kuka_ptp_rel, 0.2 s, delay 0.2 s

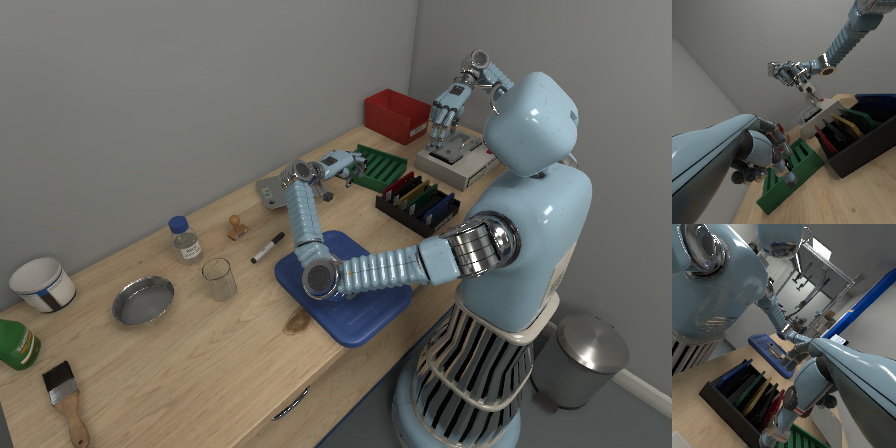R joints 43 70 -2 95 134 -101 -56, 400 -227 1115, -2 14 -99, -17 97 14, 108, tips 16 23 127, 26 156 127, 7 155 127, -9 63 71, -21 60 63. L joints 50 46 -20 90 113 -71 -52, 530 45 1030, 3 -34 -94, -7 94 -34, 30, tips 16 -66 126, 25 -113 127, 7 -113 127, -9 -63 72, -20 -61 63. Torso joints 366. Camera -133 725 1736, 54 -49 -69, -69 -72 -2

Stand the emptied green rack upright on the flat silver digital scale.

R: PTP_REL {A1 -0.01, A2 0.02, A3 0.03, A4 0.06, A5 0.02, A6 0.02, A7 0.04}
L: PTP_REL {A1 3.01, A2 -5.56, A3 -1.86, A4 -7.30, A5 0.47, A6 3.43, A7 -4.18}
L: GRIP(30.8)
